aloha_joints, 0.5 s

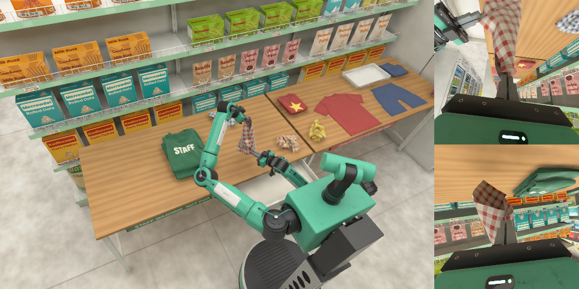R joints 17 3 -39 121 -14 -69 24, 586 16 1006, 89 28 -36, -31 95 -2, 2. L joints 81 25 -52 78 -80 84 141, 692 43 1225, 6 -71 -70, 100 1 8, 2. Torso joints 670. Base. Camera -235 720 2359, 56 -30 -77, -43 -90 4
[1.418, 0.439, -0.906, 1.363, -1.393, 1.457, 2.454, 0.02, 0.299, 0.057, -0.688, 2.113, -0.252, -1.198, 0.422, 0.02, 0.670, 0.000, 0.000, 0.000]

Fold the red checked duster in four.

[1.262, 0.485, -0.792, 1.414, -1.278, 1.289, 2.543, 0.03, 0.416, 0.087, -0.612, 2.185, 0.064, -1.486, 0.289, 0.00, 0.670, 0.000, 0.000, 0.000]
